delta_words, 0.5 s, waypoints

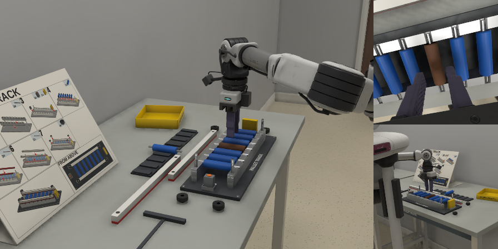R 125 439 1172, -1 100 0, 38 0 93, 30. Base. Camera 1354, 0 34 94, 100 1 0

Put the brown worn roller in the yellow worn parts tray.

R down 45 near 1 B500500500
